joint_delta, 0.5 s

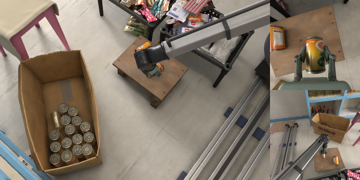R joints -52 67 230 230 -10 -89 157, 554 577 203, -9 -40 -91, -97 23 0, 52. Torso joints 275. Base. Camera 235 1184 1484, 24 -33 -92, -77 -63 3

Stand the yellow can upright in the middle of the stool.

R534495467467577685453490
